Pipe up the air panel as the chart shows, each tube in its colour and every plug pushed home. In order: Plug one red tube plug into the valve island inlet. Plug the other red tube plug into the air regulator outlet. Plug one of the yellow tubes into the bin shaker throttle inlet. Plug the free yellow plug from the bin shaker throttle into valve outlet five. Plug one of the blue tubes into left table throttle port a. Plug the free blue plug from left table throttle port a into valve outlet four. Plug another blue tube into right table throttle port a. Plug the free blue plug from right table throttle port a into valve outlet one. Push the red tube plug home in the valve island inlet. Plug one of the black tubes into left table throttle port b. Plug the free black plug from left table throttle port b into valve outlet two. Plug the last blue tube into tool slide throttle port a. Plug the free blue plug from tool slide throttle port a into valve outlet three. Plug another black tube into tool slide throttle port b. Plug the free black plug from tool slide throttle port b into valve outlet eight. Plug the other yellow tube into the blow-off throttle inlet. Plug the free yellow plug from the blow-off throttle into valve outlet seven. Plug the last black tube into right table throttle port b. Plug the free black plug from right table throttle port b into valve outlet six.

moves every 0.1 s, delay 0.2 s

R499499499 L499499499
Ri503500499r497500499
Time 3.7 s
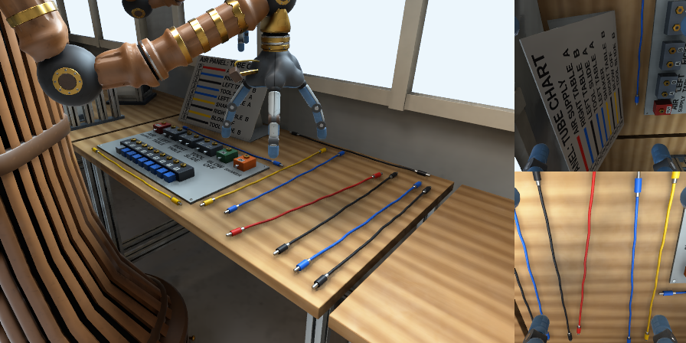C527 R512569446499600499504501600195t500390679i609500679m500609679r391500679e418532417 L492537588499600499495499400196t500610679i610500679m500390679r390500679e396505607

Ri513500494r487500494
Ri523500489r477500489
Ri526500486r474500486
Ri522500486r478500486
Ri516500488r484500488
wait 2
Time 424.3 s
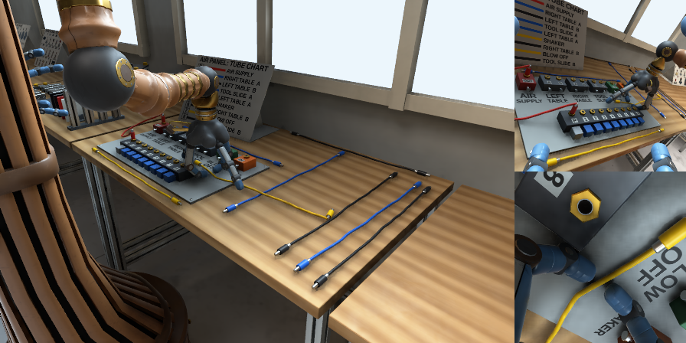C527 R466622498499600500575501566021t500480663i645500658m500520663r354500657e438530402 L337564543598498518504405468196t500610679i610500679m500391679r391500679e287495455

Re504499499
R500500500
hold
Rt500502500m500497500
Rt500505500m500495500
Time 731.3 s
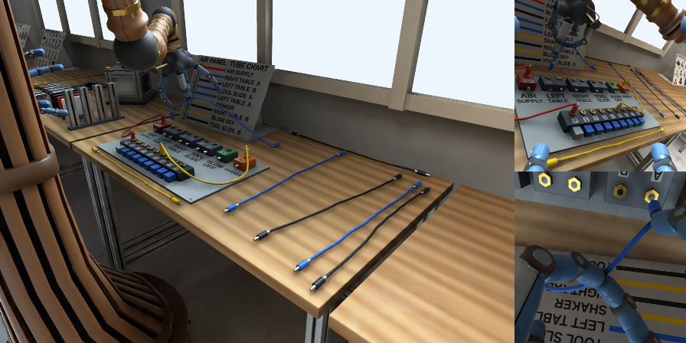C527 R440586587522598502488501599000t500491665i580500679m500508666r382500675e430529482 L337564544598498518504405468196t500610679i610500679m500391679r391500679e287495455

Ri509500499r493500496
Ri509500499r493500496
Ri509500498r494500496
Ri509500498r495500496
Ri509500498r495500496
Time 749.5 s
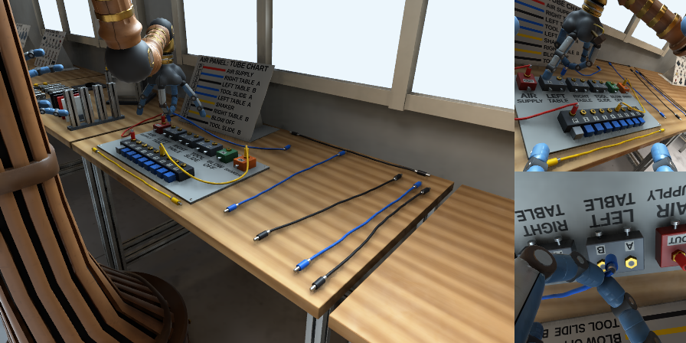C527 R424596573500600498517501599000t500491665i621500675m500509667r379500674e428533471 L337564544598498518504405468196t500610679i610500679m500391679r391500679e287495455

R502502514501508501500
R501502511501507501500
R500502507500505500500
R500501504500503500500
hold
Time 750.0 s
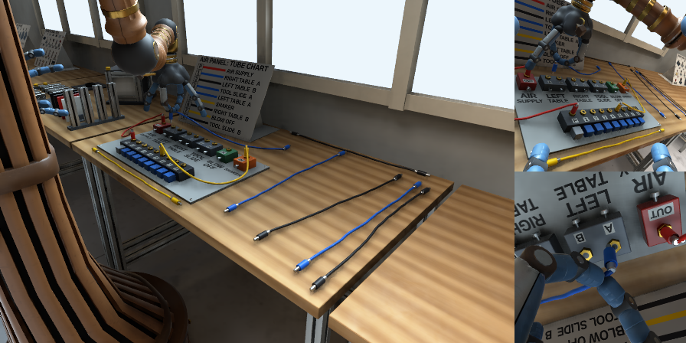C527 R425598582499600499532501595000t500491665i621500675m500509667r379500674e430530479 L337564544598498518504405468196t500610679i610500679m500391679r391500679e287495455

R501500499501500500500
hold
hold
hold
hold
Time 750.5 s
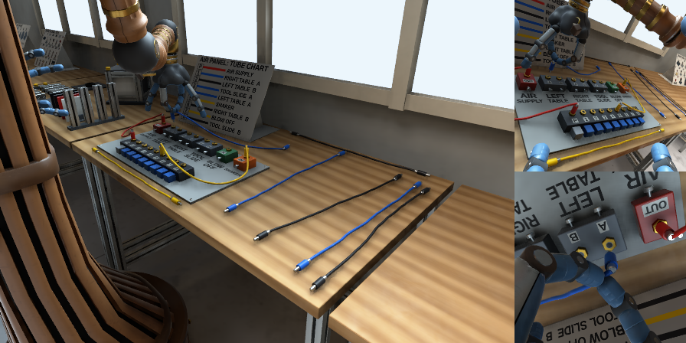C527 R425598583499600499535501594000t500491665i621500675m500509667r379500674e430530480 L337564544598498518504405468196t500610679i610500679m500391679r391500679e287495455

R500499498
hold
hold
hold
hold
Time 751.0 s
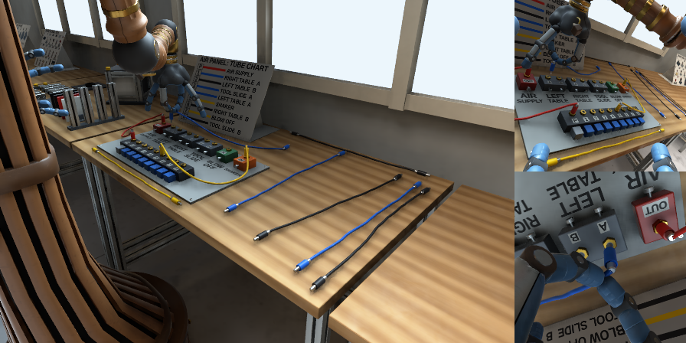C527 R425598583499600499535501594000t500491665i621500675m500509667r379500674e430530479 L337564544598498518504405468196t500610679i610500679m500391679r391500679e287495455

R500499499
hold
hold
hold
hold
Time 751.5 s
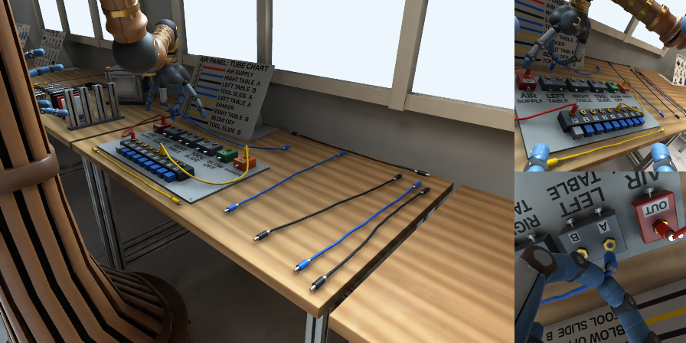C527 R425598583499600499535501594000t500491665i621500675m500509667r379500674e430530479 L337564544598498518504405468196t500610679i610500679m500391679r391500679e287495455

hold
hold
hold
hold
hold
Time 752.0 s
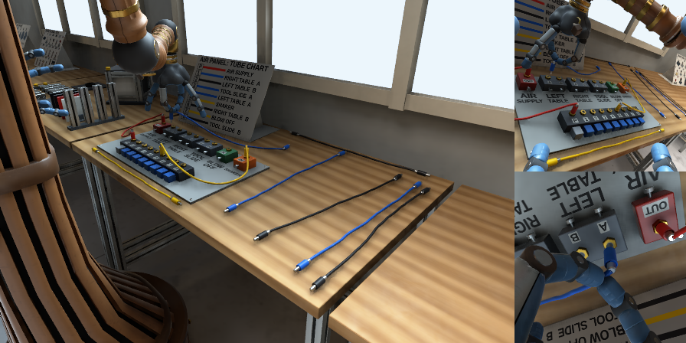C527 R425598583499600499535501594000t500491665i621500675m500509667r379500674e430530479 L337564544598498518504405468196t500610679i610500679m500391679r391500679e287495455

hold
hold
hold
hold
hold
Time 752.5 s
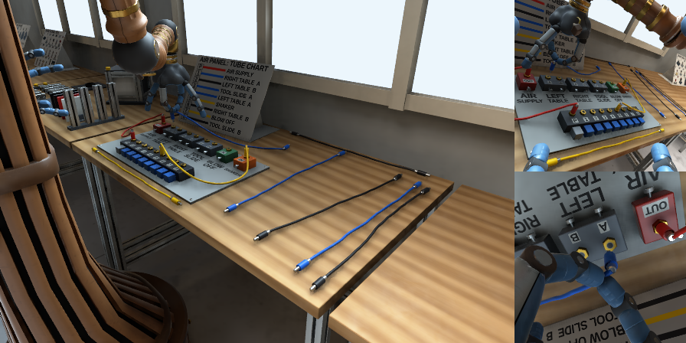C527 R425598583499600499535501594000t500491665i621500675m500509667r379500674e430530479 L337564544598498518504405468196t500610679i610500679m500391679r391500679e287495455

hold
hold
hold
hold
hold
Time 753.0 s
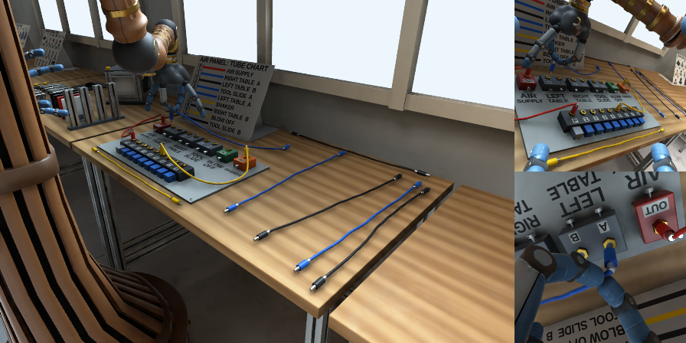C527 R425598583499600499535501594000t500491665i621500675m500509667r379500674e430530479 L337564544598498518504405468196t500610679i610500679m500391679r391500679e287495455

hold
hold
hold
hold
hold
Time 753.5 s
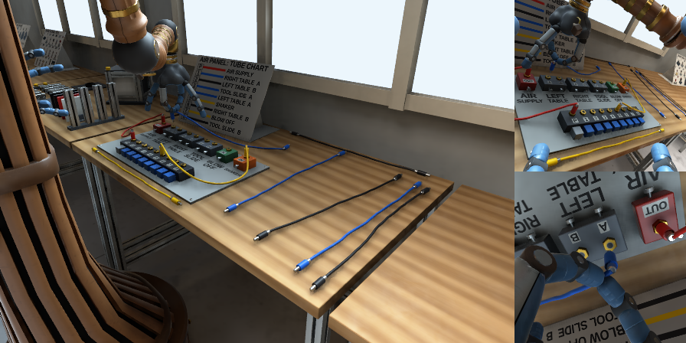C527 R425598583499600499535501594000t500491665i621500675m500509667r379500674e430530479 L337564544598498518504405468196t500610679i610500679m500391679r391500679e287495455

hold
hold
hold
hold
hold
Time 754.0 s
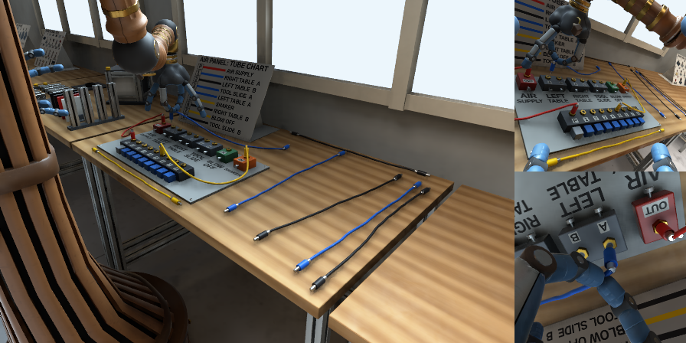C527 R425598583499600499535501594000t500491665i621500675m500509667r379500674e430530479 L337564544598498518504405468196t500610679i610500679m500391679r391500679e287495455

hold
hold
hold
hold
hold
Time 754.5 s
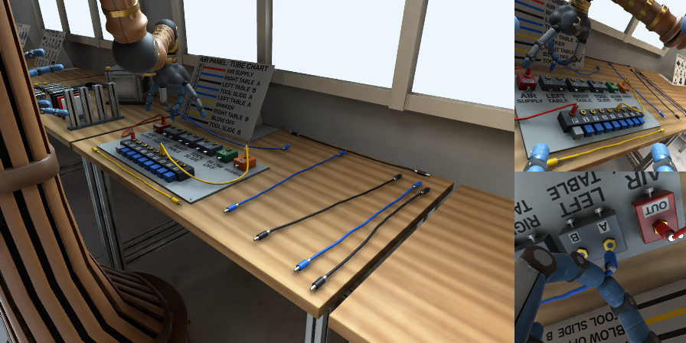C527 R425598583499600499535501594000t500491665i621500675m500509667r379500674e430530479 L337564544598498518504405468196t500610679i610500679m500391679r391500679e287495455

hold
hold
hold
hold
hold
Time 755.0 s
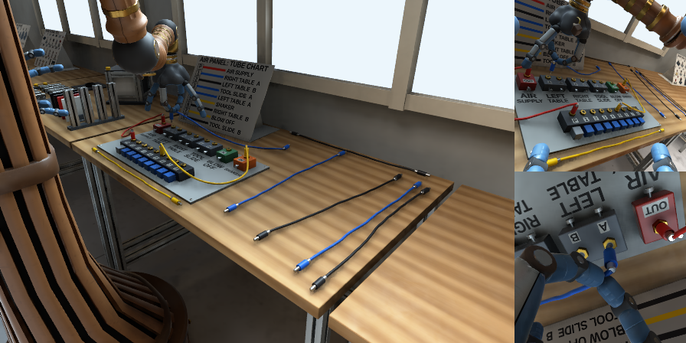C527 R425598583499600499535501594000t500491665i621500675m500509667r379500674e430530479 L337564544598498518504405468196t500610679i610500679m500391679r391500679e287495455

hold
hold
hold
hold
hold
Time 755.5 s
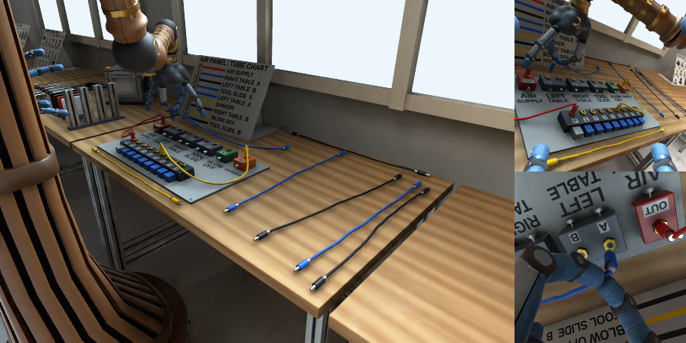C527 R425598583499600499535501594000t500491665i621500675m500509667r379500674e430530479 L337564544598498518504405468196t500610679i610500679m500391679r391500679e287495455

hold
hold
hold
hold
hold
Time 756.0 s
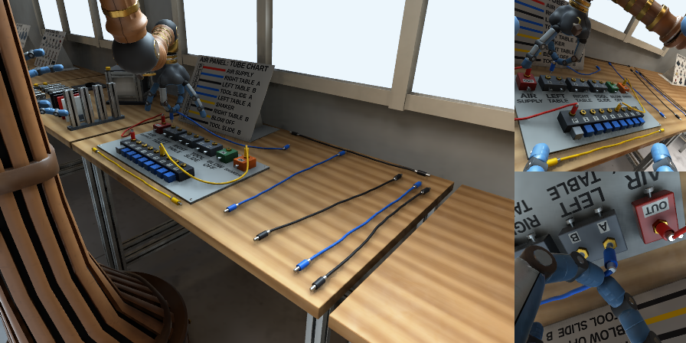C527 R425598583499600499535501594000t500491665i621500675m500509667r379500674e430530479 L337564544598498518504405468196t500610679i610500679m500391679r391500679e287495455

hold
hold
hold
hold
hold
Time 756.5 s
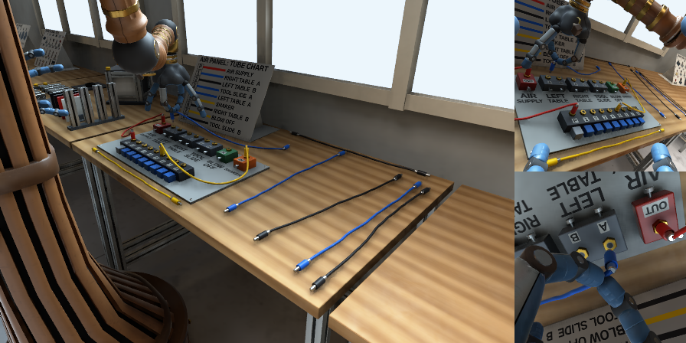C527 R425598583499600499535501594000t500491665i621500675m500509667r379500674e430530479 L337564544598498518504405468196t500610679i610500679m500391679r391500679e287495455

hold
hold
hold
hold
hold
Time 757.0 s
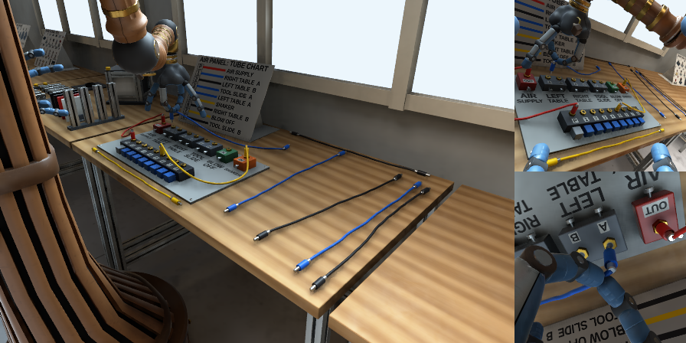C527 R425598583499600499535501594000t500491665i621500675m500509667r379500674e430530479 L337564544598498518504405468196t500610679i610500679m500391679r391500679e287495455

hold
hold
hold
hold
hold
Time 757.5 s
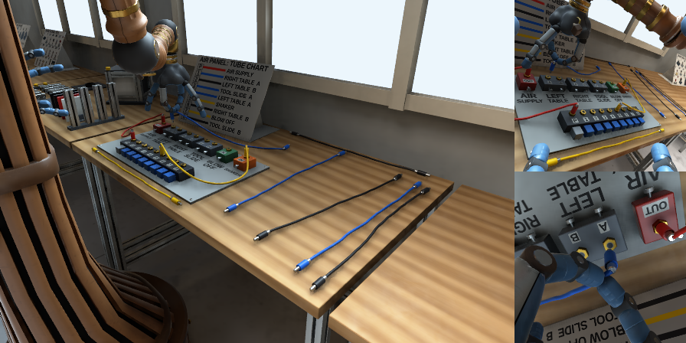C527 R425598583499600499535501594000t500491665i621500675m500509667r379500674e430530479 L337564544598498518504405468196t500610679i610500679m500391679r391500679e287495455

hold
hold
hold
hold
hold
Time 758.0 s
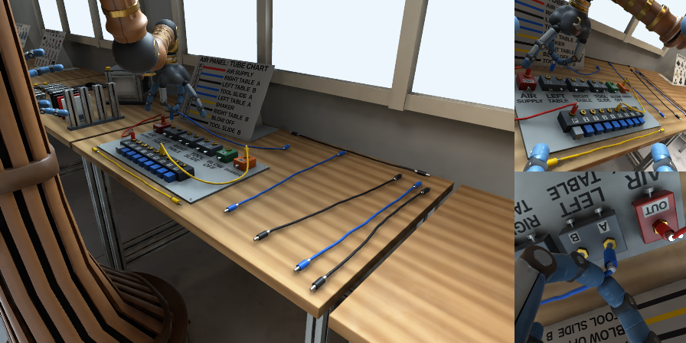C527 R425598583499600499535501594000t500491665i621500675m500509667r379500674e430530479 L337564544598498518504405468196t500610679i610500679m500391679r391500679e287495455

R501500499
R501501499
R500503499
R500503499
R500503499
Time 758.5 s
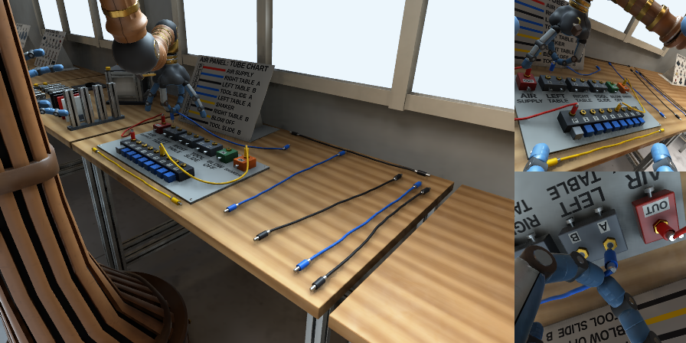C527 R425598583499600499535501594000t500491665i621500675m500509667r379500674e430530479 L337564544598498518504405468196t500610679i610500679m500391679r391500679e287495455

R501503500
R500503500
R500503500
R500502500
R500501500
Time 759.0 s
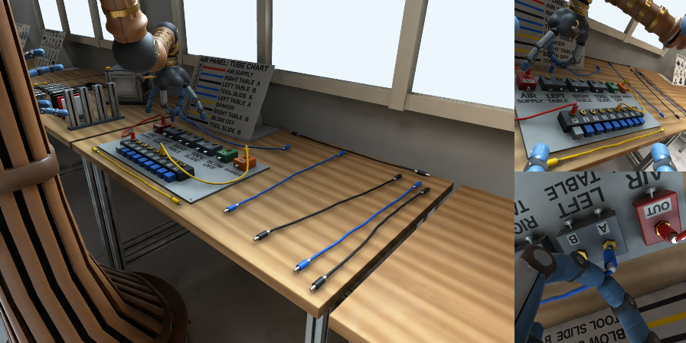C527 R425600583499600499535501594000t500491665i621500675m500509667r379500674e430530480 L337564544598498518504405468196t500610679i610500679m500391679r391500679e287495455

R500500499
hold
hold
hold
hold
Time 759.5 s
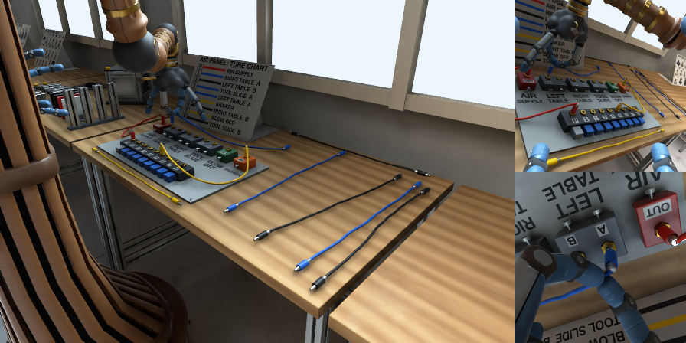C527 R425601583499600499535501594000t500491665i621500675m500509667r379500674e430530480 L337564544598498518504405468196t500610679i610500679m500391679r391500679e287495455

hold
hold
hold
hold
hold
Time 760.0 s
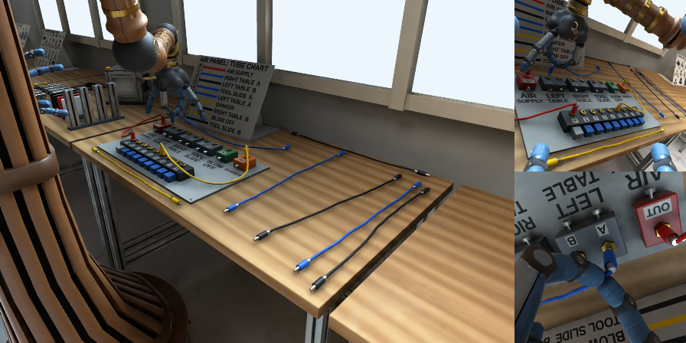C527 R425601583499600499535501594000t500491665i621500675m500509667r379500674e430530480 L337564544598498518504405468196t500610679i610500679m500391679r391500679e287495455

hold
hold
hold
hold
hold
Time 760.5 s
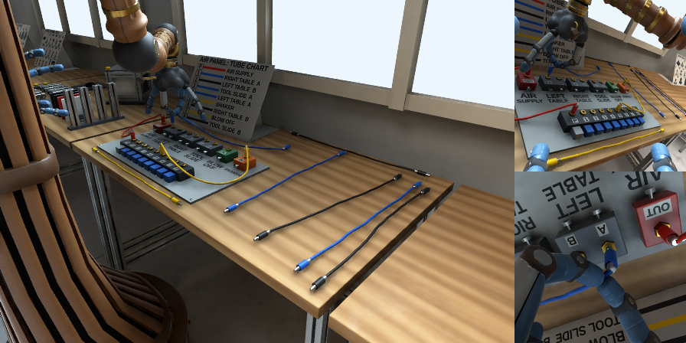C527 R425601583499600499535501594000t500491665i621500675m500509667r379500674e430530480 L337564544598498518504405468196t500610679i610500679m500391679r391500679e287495455

hold
hold
hold
hold
hold
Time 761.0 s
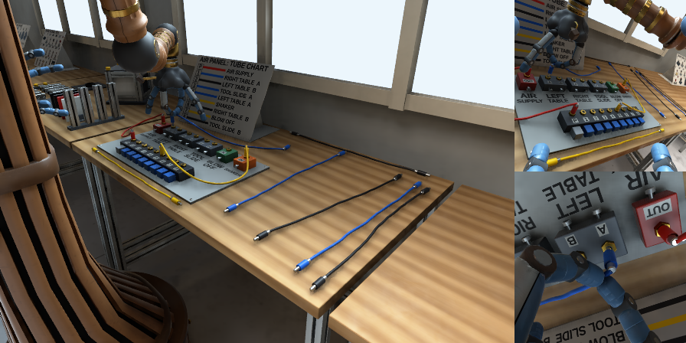C527 R425601583499600499535501594000t500491665i621500675m500509667r379500674e430530480 L337564544598498518504405468196t500610679i610500679m500391679r391500679e287495455

hold
hold
hold
hold
hold
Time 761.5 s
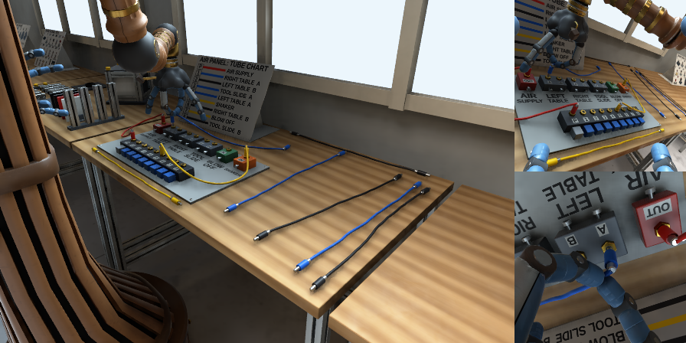C527 R425601583499600499535501594000t500491665i621500675m500509667r379500674e430530480 L337564544598498518504405468196t500610679i610500679m500391679r391500679e287495455

hold
hold
hold
hold
hold
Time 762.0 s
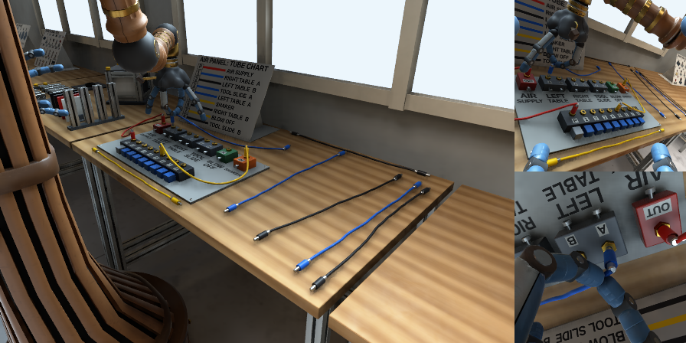C527 R425601583499600499535501594000t500491665i621500675m500509667r379500674e430530480 L337564544598498518504405468196t500610679i610500679m500391679r391500679e287495455

hold
hold
hold
hold
hold
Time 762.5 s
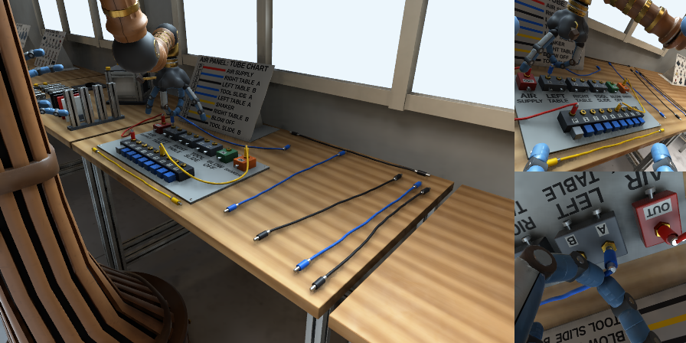C527 R425601583499600499535501594000t500491665i621500675m500509667r379500674e430530480 L337564544598498518504405468196t500610679i610500679m500391679r391500679e287495455

hold
hold
hold
hold
hold
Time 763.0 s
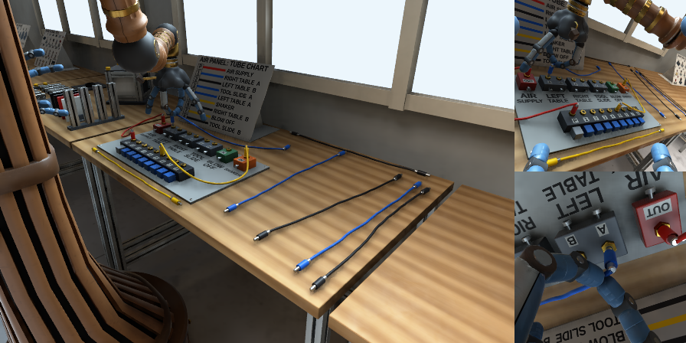C527 R425601583499600499535501594000t500491665i621500675m500509667r379500674e430530480 L337564544598498518504405468196t500610679i610500679m500391679r391500679e287495455

R501500499
hold
hold
R500500499
hold
hold
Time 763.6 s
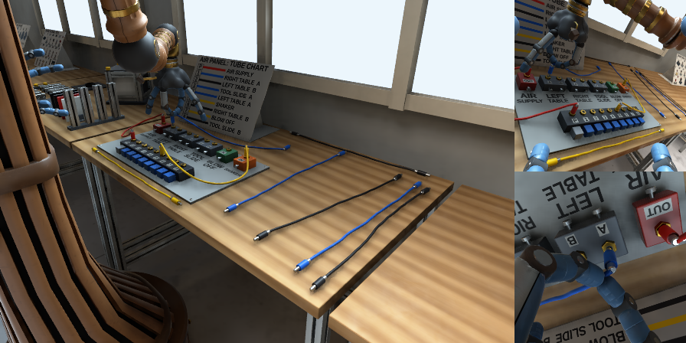C527 R425601583499600499535501594000t500491665i621500675m500509667r379500674e430530480 L337564544598498518504405468196t500610679i610500679m500391679r391500679e287495455

hold
hold
hold
hold
hold
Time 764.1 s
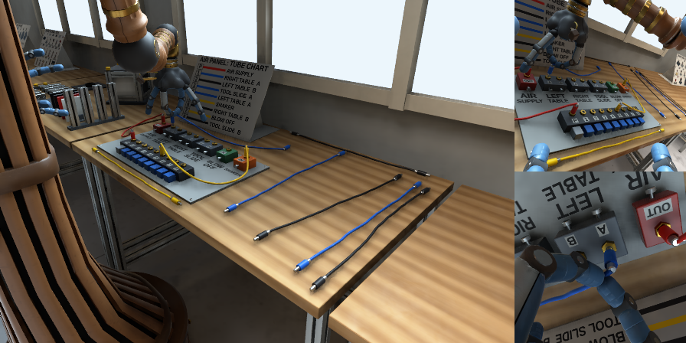C527 R425602583499600499535501594000t500491665i621500675m500509667r379500674e430530480 L337564544598498518504405468196t500610679i610500679m500391679r391500679e287495455

hold
hold
hold
hold
hold
hold
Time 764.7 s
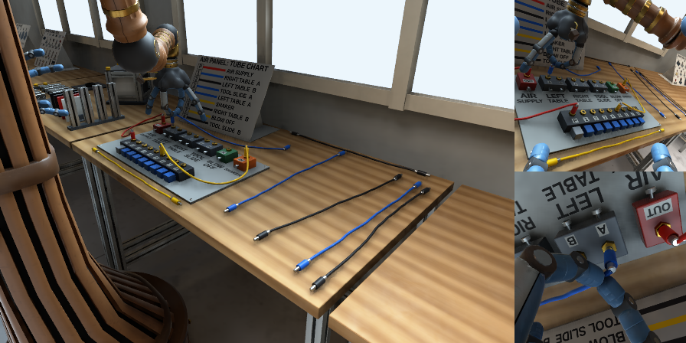C527 R425602583499600499535501594000t500491665i621500675m500509667r379500674e430530480 L337564544598498518504405468196t500610679i610500679m500391679r391500679e287495455

hold
R501500499
R501501499
hold
R500501499
R500501499
R500501499
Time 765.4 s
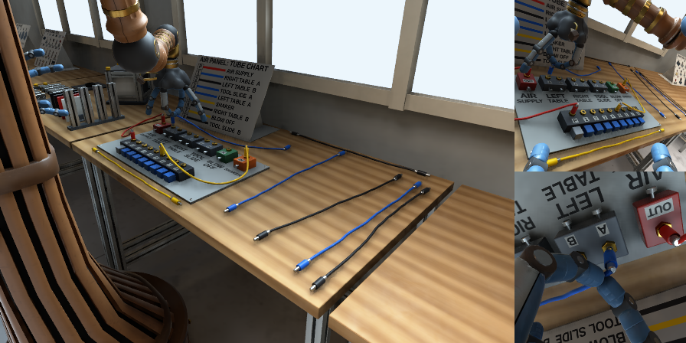C527 R425602583499600499535501594000t500491665i621500675m500509667r379500674e430530480 L337564544598498518504405468196t500610679i610500679m500391679r391500679e287495455

R501501500
R501501500
hold
R500500499
hold
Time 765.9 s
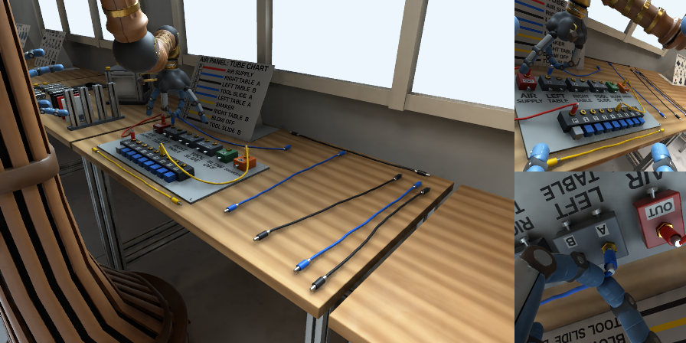C527 R425603583499600499535501594000t500492665i621500675m500509667r379500674e430530480 L337564544598498518504405468196t500610679i610500679m500391679r391500679e287495455

hold
hold
R500501499t500509493i501500500m500487490r499500500
Rt500511491i499500500m500483487r501500500
R500502499i497500501r503500501
R500502499i496500502r504500502
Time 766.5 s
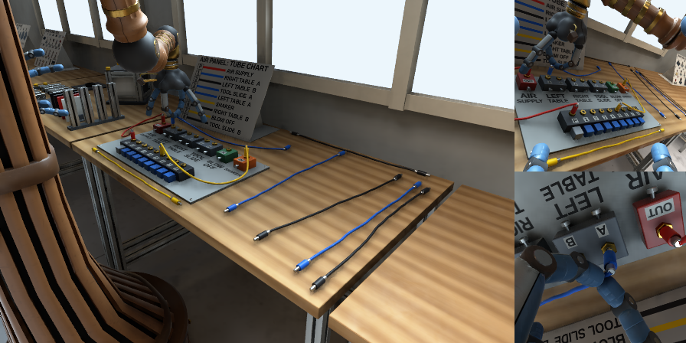C527 R425603583499600499535501594000t500492665i621500675m500509666r379500674e430530480 L337564544598498518504405468196t500610679i610500679m500391679r391500679e287495455

R499503499i497500502r503500502
R499504499i497500501r503500502
R499504499
R499504498
R499504498
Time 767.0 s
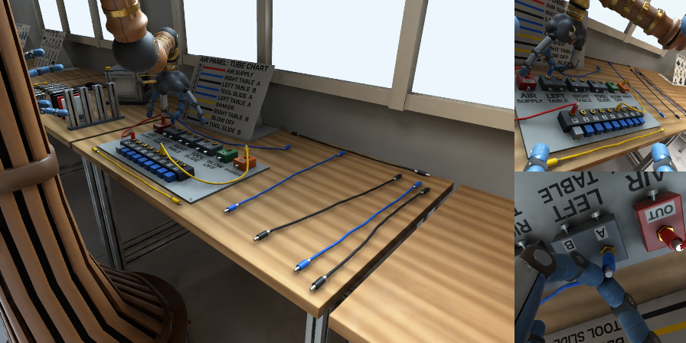C527 R424605583499600499535501594000t500491666i617500677m500508666r383500676e430530480 L337564544598498518504405468196t500610679i610500679m500391679r391500679e287495455

R500505499
R500504499
R500503499i500500501
R500503499
Rt500510492i501500500m500486490r499500499
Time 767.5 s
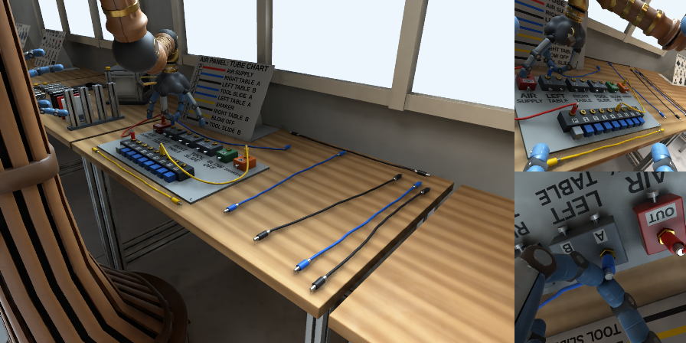C527 R424606583499600500535501594000t500491666i616500676m500508666r384500677e429529480 L337564543598498518504405468196t500610679i610500679m500391679r391500679e287495455

Ri503500499r497500498
Rt500510491i504500498m500485489r496500498
Rt500511491i502500499m500484488r498500499
R501501498t500510492i499500500m500485490r501500500
R501499498t500509493i497500501m500487491r503500501
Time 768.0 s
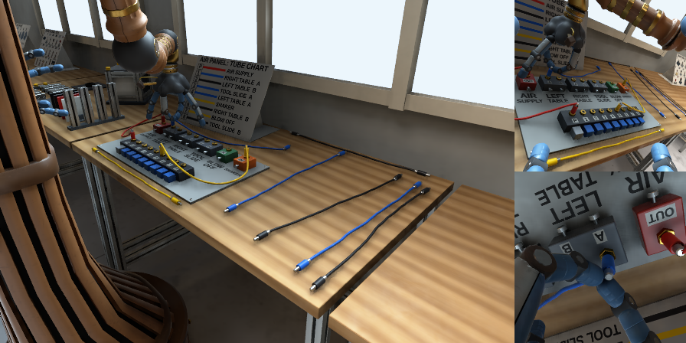C527 R424606584499600500535501594000t500491666i618500676m500509666r382500676e430529480 L337564544598498518504405468196t500610679i610500679m500391679r391500679e287495455

R501498499t500508494m500488492
R501497499t500507495i501500499m500490494r499500500
Rt500506495i504500498m500491494r497500499
Ri507500496m500492495r493500497
Rt500506495i509500495r491500495
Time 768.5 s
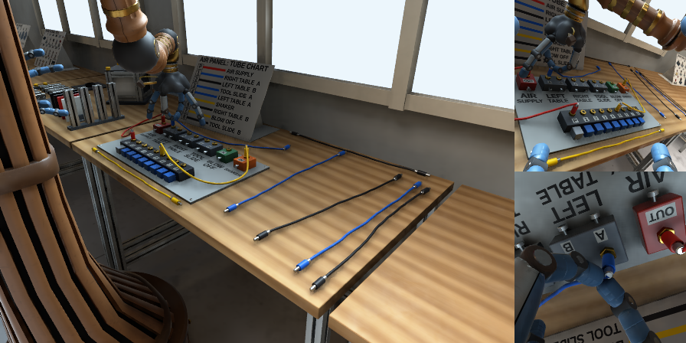C527 R424605583499600499535501594000t500491666i617500676m500508667r383500676e430530480 L337564544598498518504405468196t500610679i610500679m500391679r391500679e287495455

Ri509500495r491500495
Ri507500496r493500496
Ri505500497r495500497
hold
Ri503500499r498500499
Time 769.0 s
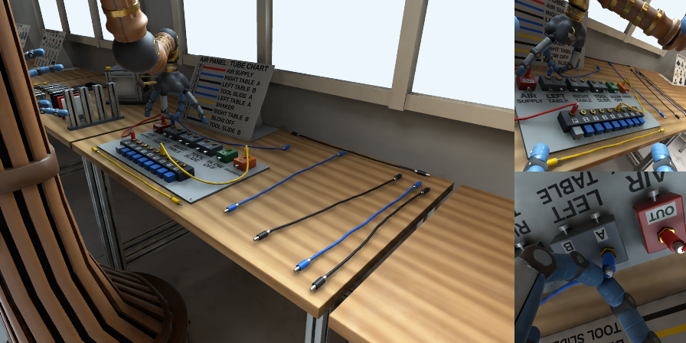C527 R424605583499600499535501594000t500491666i628500670m500508667r372500671e430530480 L337564544598498518504405468196t500610679i610500679m500391679r391500679e287495455

R500499499t500503496i505500497m500496495r495500497
Rt500497497i510500493m500502496r489500492
Rt500494497i513500490m500507496r486500489
Rt500494498m500507497
Ri507500494m500506499
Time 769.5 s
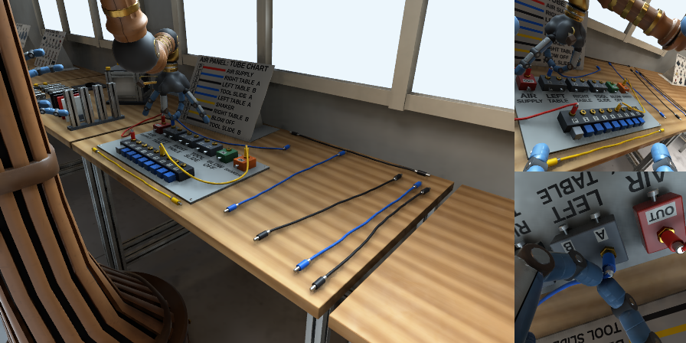C527 R424605583499600499535501594001t500489664i636500665m500510665r363500665e430530480 L337564544598498518504405468196t500610679i610500679m500391679r391500679e287495455

hold
hold
hold
R500498499
R500497499
R500496499
